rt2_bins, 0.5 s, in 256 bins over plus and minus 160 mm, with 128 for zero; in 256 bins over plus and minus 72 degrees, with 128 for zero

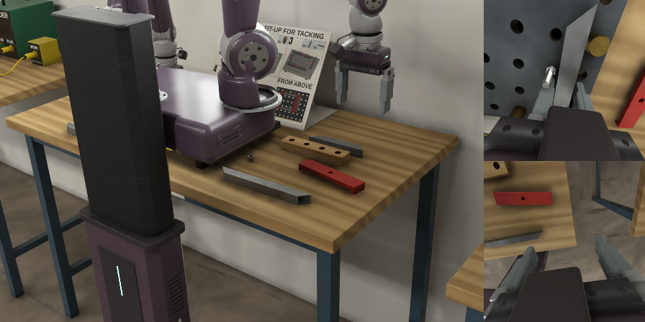R 245 -348 1118, -1 0 -100, 0 -100 0, 94. L 373 400 926, 0 0 -100, 0 100 0, 33. Base. Camera -872 -970 1603, 68 59 -44, 64 -77 -5

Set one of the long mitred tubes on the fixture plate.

0 128 128 128 128 128 128 0 96 135 171 128 128 92 134 128 128 128
